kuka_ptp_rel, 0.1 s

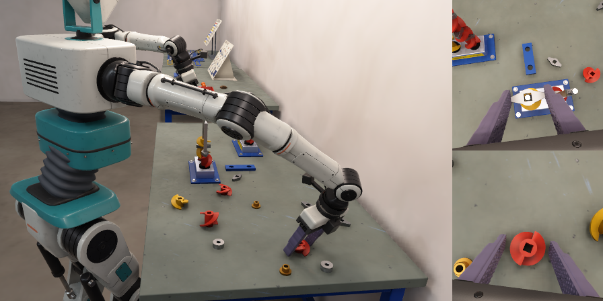R joints 75 88 -117 55 -39 70 -128, 279 -627 17, 11 41 -90, 97 -26 0, 72. L joints 99 13 -92 94 -97 70 41, 499 -77 241, 31 -29 -90, -69 -73 0, 55. Torso joints 362. Base. Camera -541 -990 629, 74 57 -37, 62 -78 5

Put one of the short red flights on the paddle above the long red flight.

R: PTP_REL {A1 0.03, A2 0.02, A3 0.02, A4 0.04, A5 -0.06, A6 0.00, A7 0.05}
R: GRIP(43.4)
L: PTP_REL {A1 -1.20, A2 0.09, A3 -0.96, A4 0.31, A5 -1.45, A6 -1.08, A7 0.49}
L: GRIP(42.7)
